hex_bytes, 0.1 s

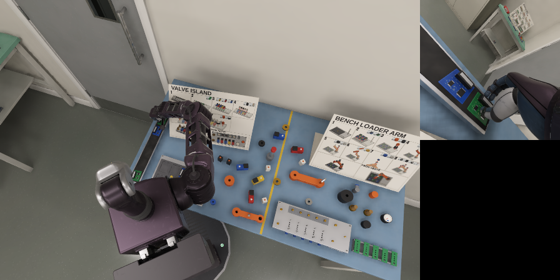R -308 1214 670, 13 98 17, -94 7 34, 20, tips 12 23 104, 20 56 105, 5 56 105, -9 34 56, -18 33 50. Base. Camera 2076, -3 91 41, 100 3 0

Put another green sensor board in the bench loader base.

800800800800800800DB4800800800800800800800800800800800800800800800800800800
